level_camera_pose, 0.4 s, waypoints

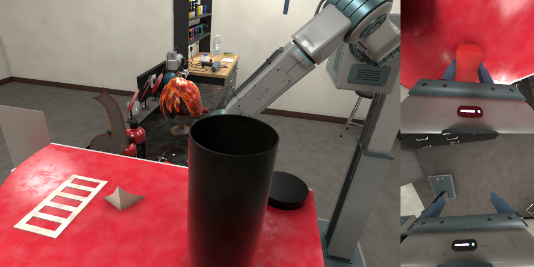R 485 91 1699, 0 100 0, 25 0 97, 110. L 62 501 600, 0 100 0, -60 0 80, 48. Camera 566, 2 46 89, 100 -3 0
R621523675500600500525500597110 L516625400500600500440500580048

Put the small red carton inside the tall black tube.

L514604399500600500440500580038
